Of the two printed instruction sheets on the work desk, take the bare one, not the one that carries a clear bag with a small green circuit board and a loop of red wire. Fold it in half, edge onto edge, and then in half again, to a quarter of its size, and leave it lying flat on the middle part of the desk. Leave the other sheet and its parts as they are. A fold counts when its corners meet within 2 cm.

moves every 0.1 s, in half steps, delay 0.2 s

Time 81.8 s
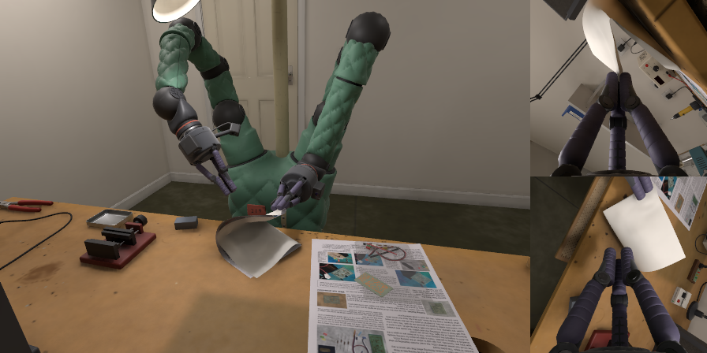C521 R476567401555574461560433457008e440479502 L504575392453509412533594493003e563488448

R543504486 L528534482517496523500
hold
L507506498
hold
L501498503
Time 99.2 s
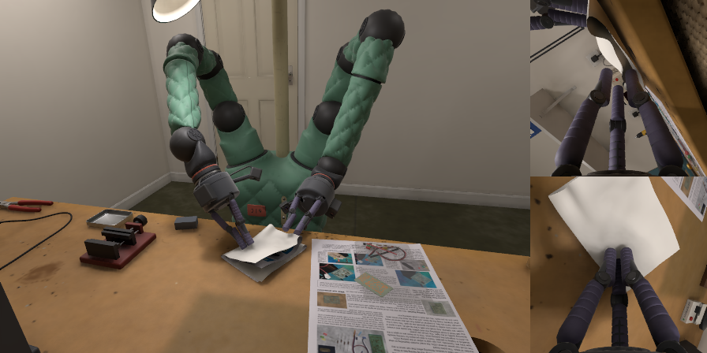C521 R486586377550574454554432451007e444492477 L511584382450524417517597518019e570487445

hold
L501496504
L504496508
L512492521
L521486537
L533474558
L541460572
L547450582
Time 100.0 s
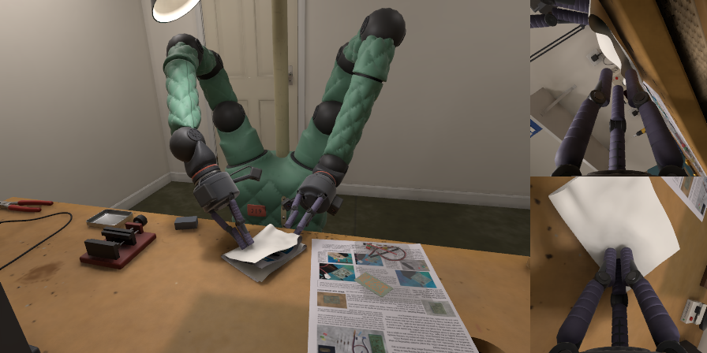C521 R486586377550574454554432451007e444492477 L513583385450524417517597518019e571487446

L547446584
L537460564
L521476537
L507490515
L501494504500500500500
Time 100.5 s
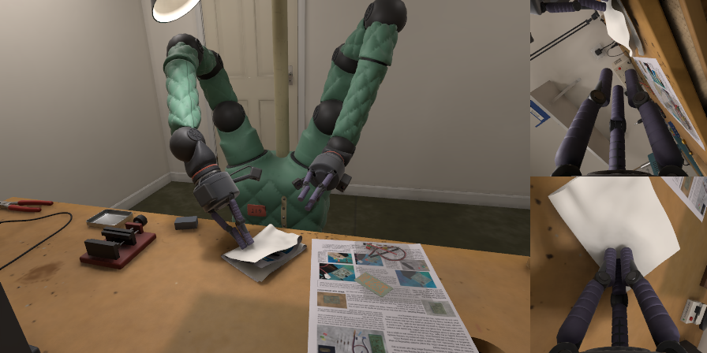C521 R486586377550574454554432451007e444492477 L521574399450524417517597518019e578478461

hold
hold
R491498484500490500500
R480498466500480500500
R471498450500470500500
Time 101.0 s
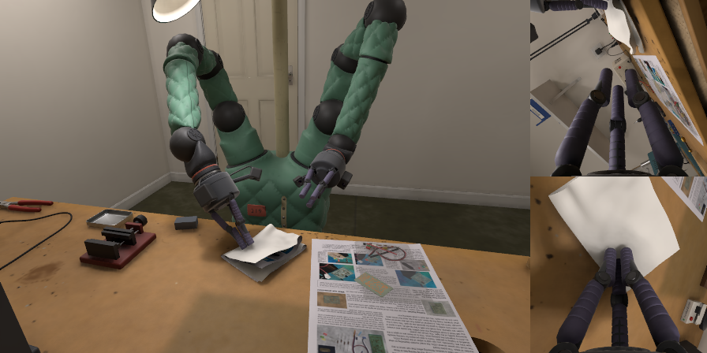C521 R486586377550574454555432451007e444492477 L521574400450525417517597518019e579477463

R465498443500468500500 L499498502
R465498443499466502500
R465498443499466502500
R468500446500468500500
R470498451500470500500
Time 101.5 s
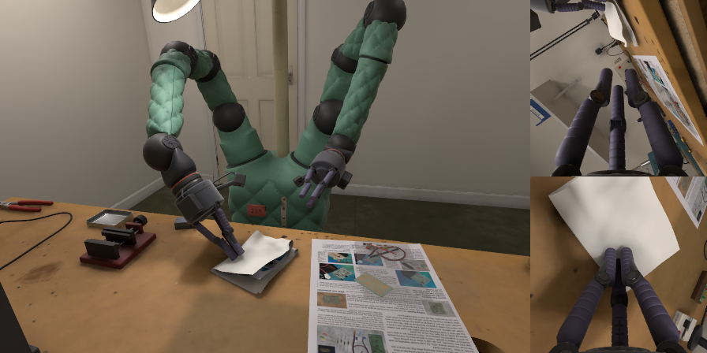C521 R480586368557574465563433462007e441498467 L521574400450525417517597518019e578477463

R480486467
R489472483498488499500
R494454498
R495438507
R490428518
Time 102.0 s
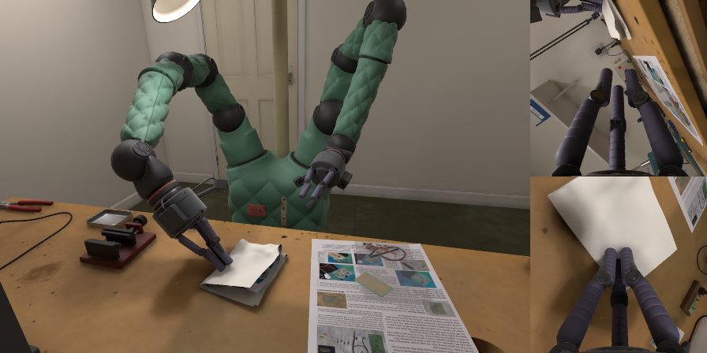C521 R476585360562574474568433472007e440504456 L521574400450525417517597518019e579477463

R487424525
R488442523
R492464516
hold
hold
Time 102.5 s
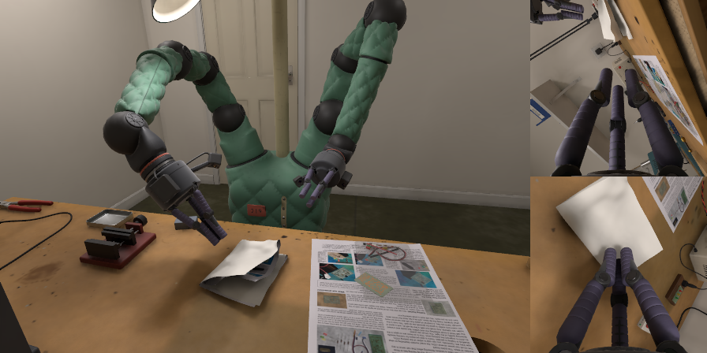C521 R474572363562574474568432473007e439497461 L521574400450524417517597518019e579477463

R499494502
hold
hold
hold
R493510476500504500500
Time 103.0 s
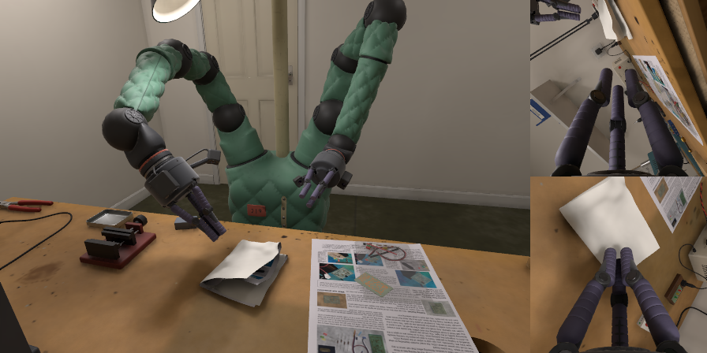C521 R474571364563574474568432473007e439496462 L521574400450525417517597518019e579477463

R488524451500510500500e503542461
R483536435500514500500
R485542435500514500500
R491544454
R494546475
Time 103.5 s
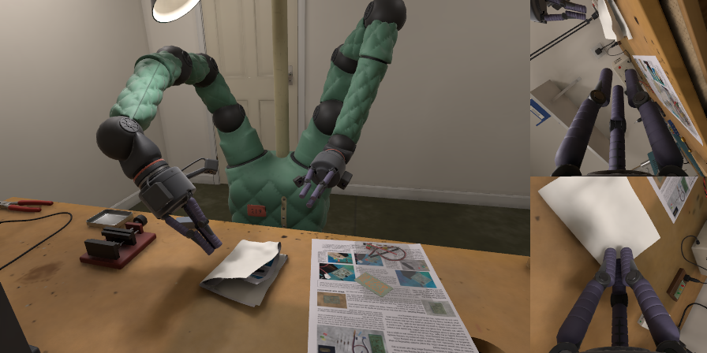C521 R472575357561574472567432469007e439501458 L521574400451525417517597518019e579477463

R500548489
R501546498
R500538500
R499530502
R500520500
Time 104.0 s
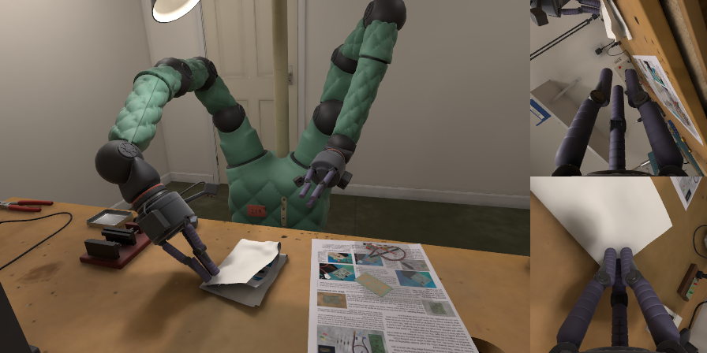C521 R471585352560574470566432467007e439508452 L521574400450525417517597518019e579477463

R499514502
hold
hold
hold
hold
hold
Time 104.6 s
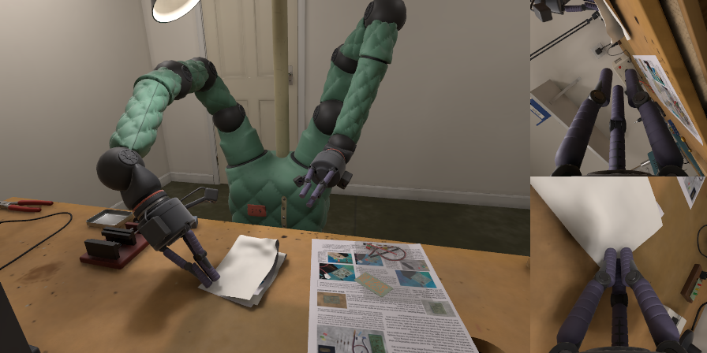C521 R471587352561573469566432468007e439510452 L521574401450524417517597518019e579477463

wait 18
R501496503
R501480503
R501462504
R499446508
R492436523
R487440538
R480440550
